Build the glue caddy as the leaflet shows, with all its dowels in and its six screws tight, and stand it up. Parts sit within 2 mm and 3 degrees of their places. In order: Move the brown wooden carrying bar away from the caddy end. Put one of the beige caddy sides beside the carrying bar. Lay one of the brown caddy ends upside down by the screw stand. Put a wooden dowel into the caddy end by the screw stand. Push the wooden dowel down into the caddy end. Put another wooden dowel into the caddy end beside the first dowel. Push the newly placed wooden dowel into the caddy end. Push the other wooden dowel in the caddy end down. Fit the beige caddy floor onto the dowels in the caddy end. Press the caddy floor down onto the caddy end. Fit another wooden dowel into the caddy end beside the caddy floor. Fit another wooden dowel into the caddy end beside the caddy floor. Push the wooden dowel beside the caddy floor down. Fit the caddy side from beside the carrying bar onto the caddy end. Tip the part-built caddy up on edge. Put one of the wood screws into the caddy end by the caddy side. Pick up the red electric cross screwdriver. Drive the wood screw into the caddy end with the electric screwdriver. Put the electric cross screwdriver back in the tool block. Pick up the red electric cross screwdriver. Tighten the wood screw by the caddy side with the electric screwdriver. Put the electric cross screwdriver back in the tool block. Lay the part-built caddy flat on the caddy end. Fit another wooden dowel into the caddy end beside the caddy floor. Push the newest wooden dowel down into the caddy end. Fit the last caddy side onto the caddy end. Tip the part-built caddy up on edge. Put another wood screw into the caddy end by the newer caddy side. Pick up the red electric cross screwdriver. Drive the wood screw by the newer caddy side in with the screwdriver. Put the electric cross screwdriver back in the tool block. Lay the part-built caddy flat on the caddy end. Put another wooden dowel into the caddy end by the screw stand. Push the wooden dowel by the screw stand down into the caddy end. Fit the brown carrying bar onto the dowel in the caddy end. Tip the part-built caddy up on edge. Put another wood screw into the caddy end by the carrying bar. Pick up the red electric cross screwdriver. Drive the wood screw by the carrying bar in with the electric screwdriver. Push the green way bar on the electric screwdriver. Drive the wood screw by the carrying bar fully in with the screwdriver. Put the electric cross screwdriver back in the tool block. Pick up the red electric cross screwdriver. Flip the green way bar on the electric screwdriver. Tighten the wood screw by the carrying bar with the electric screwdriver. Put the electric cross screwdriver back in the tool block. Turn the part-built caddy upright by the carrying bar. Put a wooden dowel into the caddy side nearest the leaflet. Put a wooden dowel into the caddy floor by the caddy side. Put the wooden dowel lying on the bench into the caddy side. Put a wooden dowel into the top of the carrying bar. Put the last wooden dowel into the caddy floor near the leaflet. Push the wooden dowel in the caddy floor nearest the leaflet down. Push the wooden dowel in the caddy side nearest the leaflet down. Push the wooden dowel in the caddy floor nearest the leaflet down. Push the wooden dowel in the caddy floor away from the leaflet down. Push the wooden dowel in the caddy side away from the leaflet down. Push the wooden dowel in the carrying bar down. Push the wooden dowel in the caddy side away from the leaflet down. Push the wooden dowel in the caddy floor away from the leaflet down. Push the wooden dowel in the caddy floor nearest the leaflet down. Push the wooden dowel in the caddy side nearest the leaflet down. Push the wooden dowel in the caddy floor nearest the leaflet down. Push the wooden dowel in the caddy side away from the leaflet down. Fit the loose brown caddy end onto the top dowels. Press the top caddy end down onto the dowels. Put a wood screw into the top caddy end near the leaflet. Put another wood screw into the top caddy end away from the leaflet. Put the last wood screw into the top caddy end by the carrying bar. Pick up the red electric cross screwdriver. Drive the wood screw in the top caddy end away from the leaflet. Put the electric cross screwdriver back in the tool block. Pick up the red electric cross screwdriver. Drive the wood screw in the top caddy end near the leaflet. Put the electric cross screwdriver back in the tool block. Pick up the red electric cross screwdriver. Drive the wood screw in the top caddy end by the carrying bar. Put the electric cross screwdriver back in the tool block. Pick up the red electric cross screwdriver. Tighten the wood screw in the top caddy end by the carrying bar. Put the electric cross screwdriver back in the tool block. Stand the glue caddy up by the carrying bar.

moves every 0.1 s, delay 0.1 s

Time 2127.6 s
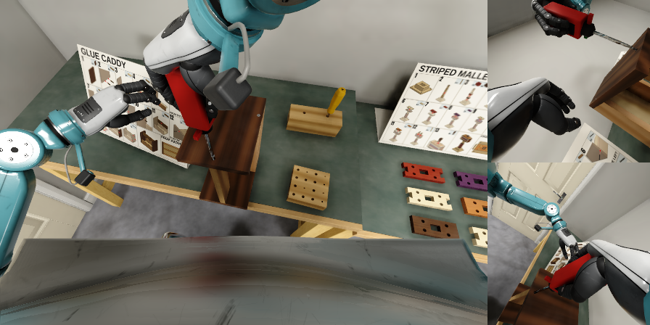C562 R480557301501600505411499545035t509522623i518571624m503573625e572517305 L446587330543565563438572468021t515471624i521436626m504435625e392593228 E500562

Rt513546479i502469488
hold
hold
Ri505468487
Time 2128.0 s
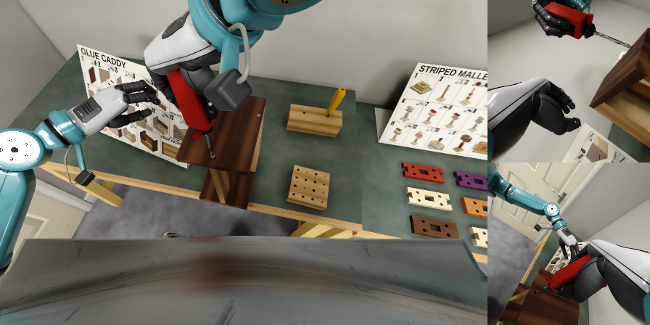C562 R480557301501600505410499545035t510522624i515571624m502573624e572517305 L446587330543565563438572468021t515471624i521436626m504435625e392593228 E500562

hold
Rt512547479i502470488
Rt513547479i496475491m499482495
hold
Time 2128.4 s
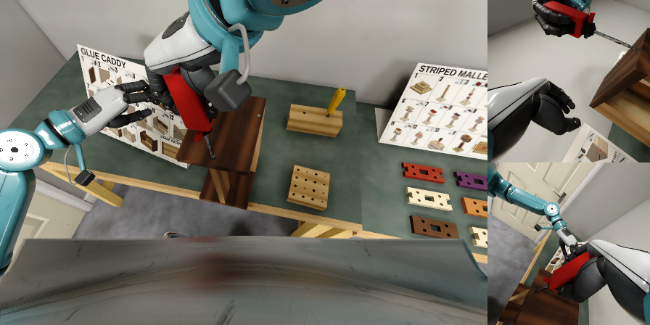C562 R480557301501600505410499545035t509522623i525569624m504574625e572517305 L446587329543565563438572468021t515471624i521436626m504435625e392593228 E500562

Rt515547479m499481494
Rt515547478i498472490m500482494
hold
R501507500
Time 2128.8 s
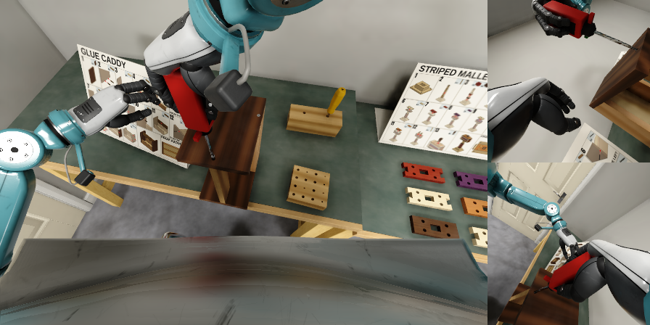C562 R480557301501600505410499545035t511522624i523571625m503574625e572517305 L446587330543565563438572468021t515471624i521436626m504435625e392593228 E500562

hold
R501508500
Rt514547478
R501509501
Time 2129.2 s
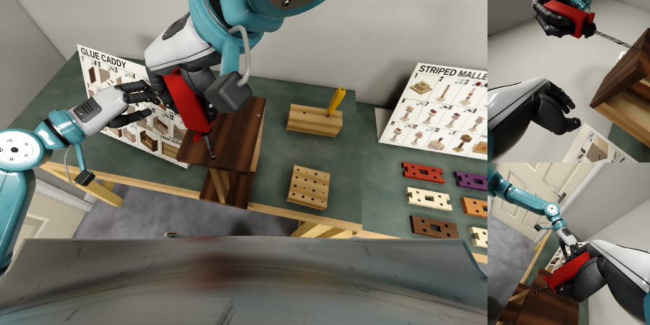C562 R480557301501600505410499545035t512522624i523571625m503574625e572517305 L446587330543565563438572468021t515471624i521436626m504435625e392593228 E500562

hold
hold
Rt507547479i497470489m502482495
R500508500
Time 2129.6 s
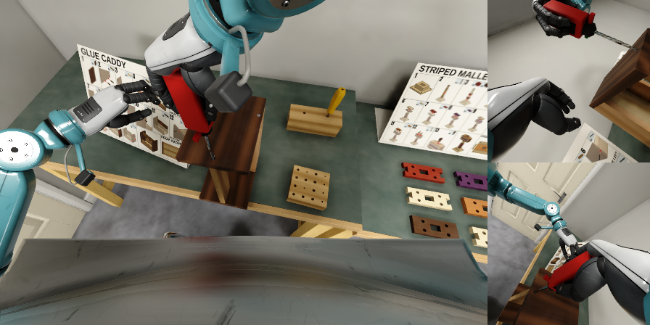C562 R480557301501600505410499544035t512522624i524571625m504574625e572517305 L446587330543565563438572468021t515471624i521436626m504435625e392593228 E500562

hold
Rt514546479i496472489m499480493
hold
Rt519546479
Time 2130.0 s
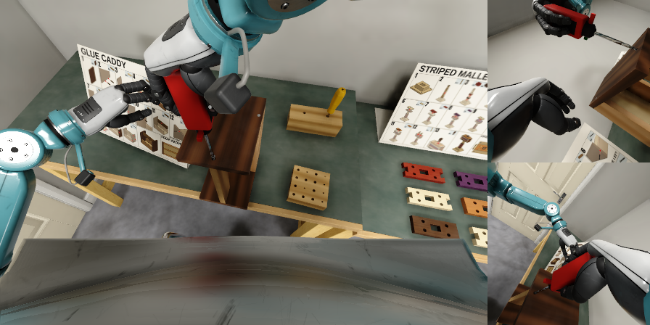C562 R480557301501600505410499544034t504523623i525568625m506575625e572517305 L446587329543565563438572468021t515471624i521436626m504435625e392593228 E500562

hold
Rt520546479m498479493
hold
Rt520547478
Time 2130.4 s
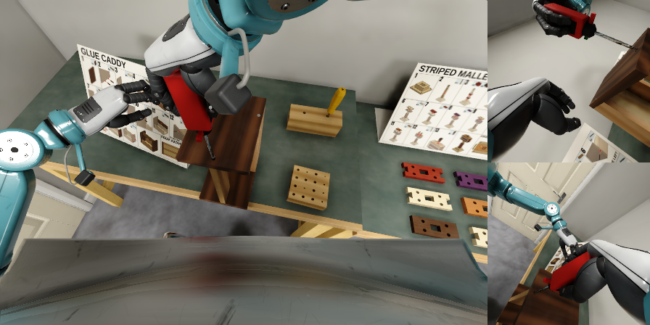C562 R480557301501600505410499544034t506522623i526568625m506575625e572517305 L446587329543565563438572468021t515471624i521436626m504435625e392593228 E500562

hold
hold
R501507500
Rt518548477i494472489
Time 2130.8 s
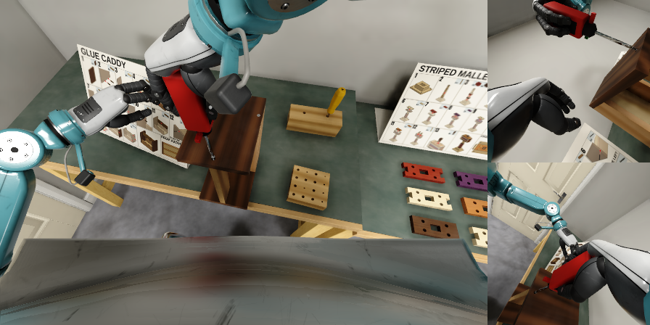C562 R480557301501600505410499544035t510522623i526569625m505575625e572517305 L446587330543565563438572468021t515471624i521436626m504435625e392593228 E500562

hold
hold
Rt514548477m500483494
R501508501t510548477m501486495
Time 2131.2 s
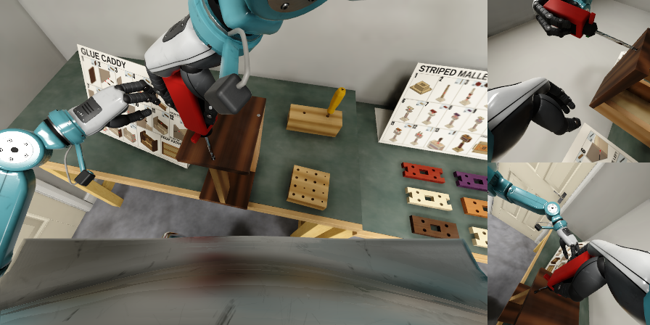C562 R480558301502600505410499544035t519521624i519571625m503571624e572517305 L446587330543565563438572468021t515471624i521436626m504435625e392593228 E500562

hold
R501509501t504548478i502469488
hold
R501509500t500547478i498470488m501486495
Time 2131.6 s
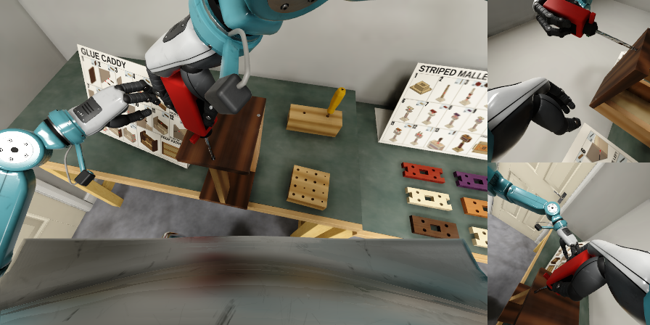C562 R480558301501600505410499544035t520521624i526571625m504571624e572517305 L446587330543565563438572468021t515471624i521436626m504435625e392593228 E500562

hold
Rt508546479i494471489m500481494
hold
hold
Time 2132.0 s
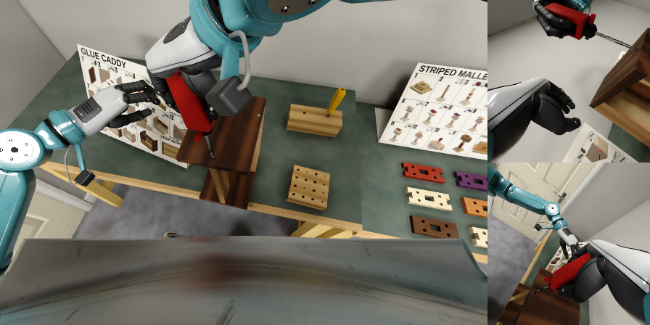C562 R480558301501600505410499544035t508522623i522570625m505575625e572518305 L446587330543565563438572468021t515471624i521436626m504435625e392593228 E500562

Rt516546479m500480493
hold
hold
Rt517546479
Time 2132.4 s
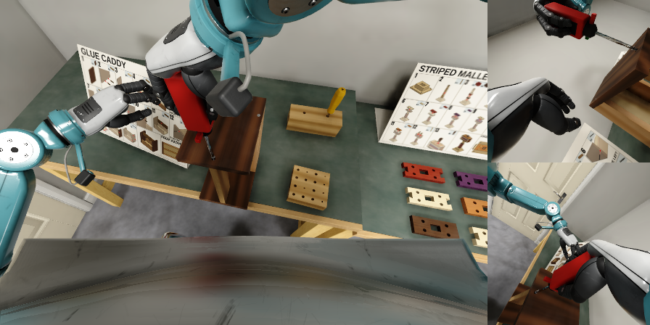C562 R480558301501600505410499544035t509522623i522570625m505575625e572518305 L446587330543565563438572468021t515471624i521436626m504435625e392593228 E500562

hold
Rt517547478
hold
hold
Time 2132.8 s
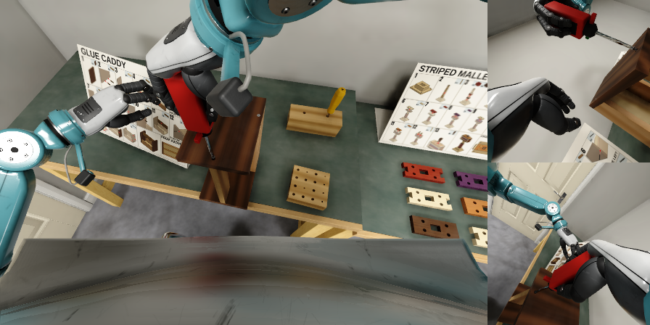C562 R480558301501600505410499544035t512522623i522570625m504574625e572518305 L446587330543565563438572468021t515471624i521436626m504435625e392593228 E500562

R501508500
hold
Rt515547478m499481494
R501509501
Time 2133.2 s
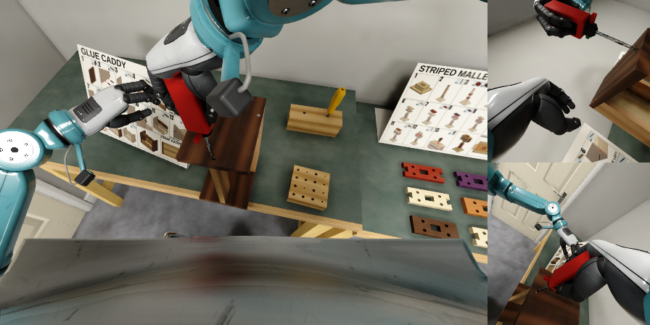C562 R480558301501600505410499544035t513522624i522571625m504574625e572518305 L446587330543565563438572468021t515471624i521436626m504435625e392593228 E500562

hold
R501510500t505547478i498470488m502483494
R501511500
R502511501
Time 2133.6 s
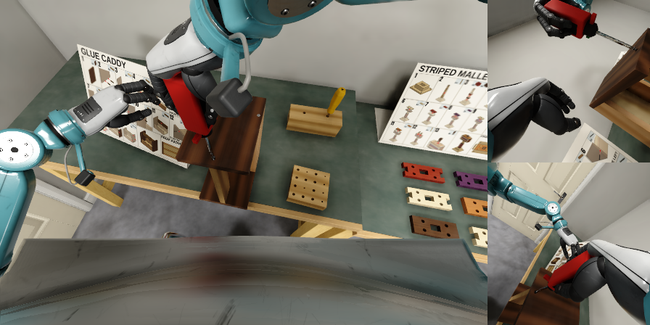C562 R480558301501600505410499544035t510522623i520570625m504574625e572518305 L446587329543565563438572468021t515471624i521436626m504435625e392593228 E500562

R502511501
R502511501
hold
Rt516545480
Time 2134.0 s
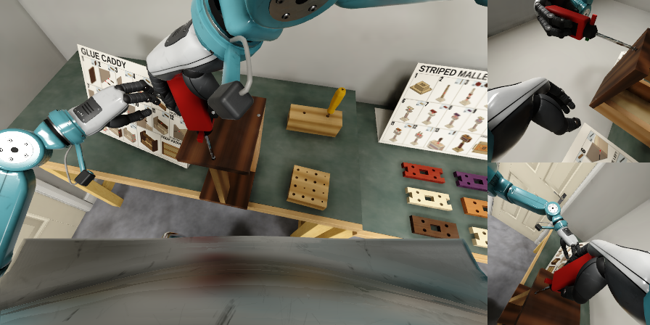C562 R480559301500600505410498544034t503523622i521569624m505575625e572518305 L446587329543565563438572468021t515471624i521436626m504435625e392593228 E500562

hold
hold
hold
hold
